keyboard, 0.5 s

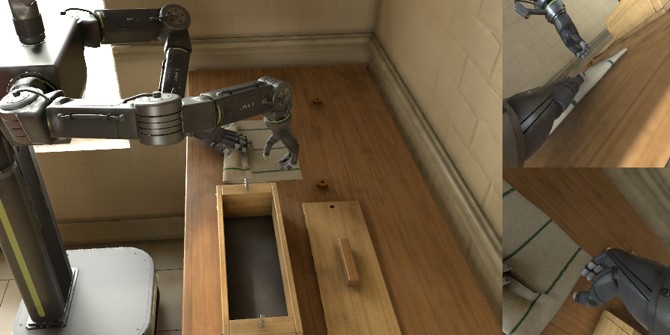R 56 828 1078, -44 90 -3, 90 44 7, 30, tips 13 18 104, 18 61 105, 3 60 105, -11 61 102, -23 63 92. L -77 921 1199, 40 90 -15, -86 43 27, 25, tips 47 -87 62, 23 -121 80, 4 -129 85, -15 -122 81, -33 -103 71. Base. Camera 893, 0 62 78, 100 0 0

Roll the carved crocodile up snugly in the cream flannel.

L> d9 f1 w1 x2 thumb -1 -1 1 index -1 1 1
